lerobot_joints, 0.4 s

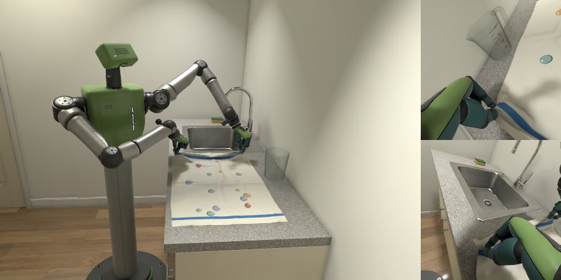R joints 64 -18 -89 97 76 -60 7, 140 297 66, -26 -2 -96, -31 95 6, 0, tips 16 40 125, 17 54 126, 7 45 63, -10 42 57, -22 41 51. L joints 30 124 -75 113 61 -13 58, 290 639 65, 0 1 -100, -88 -48 0, 0, tips 14 -38 124, 17 -51 125, 6 -44 64, -9 -41 57, -21 -40 52. Camera 1493 -336 701, -79 50 -36, 52 86 4
{"right_j1.pos": 63.7, "right_j2.pos": -17.6, "right_j3.pos": -89.1, "right_j4.pos": 97.5, "right_j5.pos": 76.4, "right_j6.pos": -60.1, "right_j7.pos": 6.9, "right_grip.pos": 0, "right_thumb_x.pos": 16.2, "right_thumb_y.pos": 40.2, "right_thumb_z.pos": 125.1, "right_index_x.pos": 17.0, "right_index_y.pos": 53.7, "right_index_z.pos": 126.2, "right_middle_x.pos": 6.7, "right_middle_y.pos": 44.6, "right_middle_z.pos": 62.9, "right_ring_x.pos": -10.1, "right_ring_y.pos": 41.5, "right_ring_z.pos": 56.5, "right_little_x.pos": -21.6, "right_little_y.pos": 41.1, "right_little_z.pos": 51.3, "left_j1.pos": 29.8, "left_j2.pos": 124.1, "left_j3.pos": -74.6, "left_j4.pos": 113.4, "left_j5.pos": 61.0, "left_j6.pos": -12.8, "left_j7.pos": 58.2, "left_grip.pos": 0, "left_thumb_x.pos": 13.6, "left_thumb_y.pos": -37.6, "left_thumb_z.pos": 124.5, "left_index_x.pos": 16.6, "left_index_y.pos": -51.3, "left_index_z.pos": 125.5, "left_middle_x.pos": 6.2, "left_middle_y.pos": -44.1, "left_middle_z.pos": 64.2, "left_ring_x.pos": -9.4, "left_ring_y.pos": -41.0, "left_ring_z.pos": 57.4, "left_little_x.pos": -21.1, "left_little_y.pos": -39.9, "left_little_z.pos": 52.0}

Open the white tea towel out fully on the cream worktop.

{"right_j1.pos": 64.0, "right_j2.pos": -16.9, "right_j3.pos": -88.6, "right_j4.pos": 98.6, "right_j5.pos": 75.9, "right_j6.pos": -60.0, "right_j7.pos": 7.7, "right_grip.pos": 0, "right_thumb_x.pos": 16.1, "right_thumb_y.pos": 55.0, "right_thumb_z.pos": 119.7, "right_index_x.pos": 18.7, "right_index_y.pos": 37.7, "right_index_z.pos": 119.9, "right_middle_x.pos": 6.7, "right_middle_y.pos": 44.7, "right_middle_z.pos": 62.7, "right_ring_x.pos": -10.1, "right_ring_y.pos": 43.5, "right_ring_z.pos": 55.5, "right_little_x.pos": -21.5, "right_little_y.pos": 41.7, "right_little_z.pos": 50.6, "left_j1.pos": 32.4, "left_j2.pos": 124.3, "left_j3.pos": -75.4, "left_j4.pos": 114.3, "left_j5.pos": 59.1, "left_j6.pos": -13.9, "left_j7.pos": 59.2, "left_grip.pos": 0, "left_thumb_x.pos": 15.7, "left_thumb_y.pos": -49.7, "left_thumb_z.pos": 120.8, "left_index_x.pos": 18.7, "left_index_y.pos": -38.9, "left_index_z.pos": 120.7, "left_middle_x.pos": 6.2, "left_middle_y.pos": -45.2, "left_middle_z.pos": 62.8, "left_ring_x.pos": -10.1, "left_ring_y.pos": -42.9, "left_ring_z.pos": 55.4, "left_little_x.pos": -21.3, "left_little_y.pos": -41.3, "left_little_z.pos": 50.6}
